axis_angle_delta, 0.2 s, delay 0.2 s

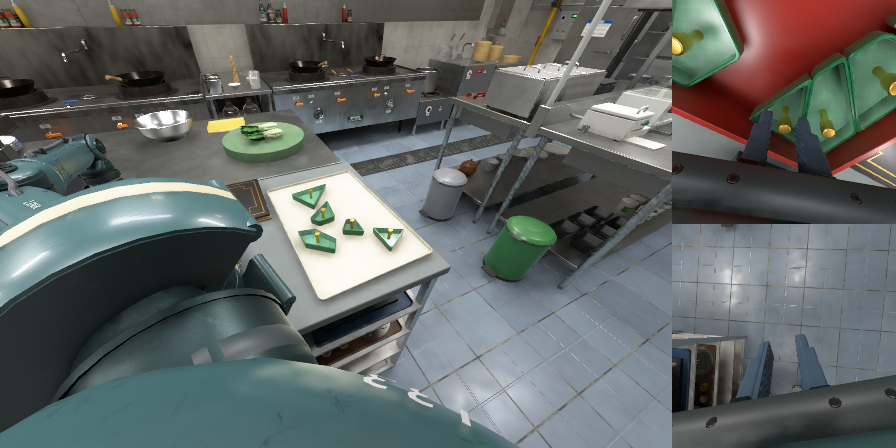R 477 -212 1018, 42 0 -91, 0 -100 0, 25. L -21 756 875, 3 -23 -97, 99 11 1, 25. Base. Head 50 42. Camera 83 64 1304, 48 57 -67, 77 -64 0

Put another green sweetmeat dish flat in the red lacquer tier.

right position: 0.0 0.0 0.0
left position: 1.1 -0.2 4.7; rotation: 0.60 0.41 -0.68 0.3
base: 0.0 0.0 0.0
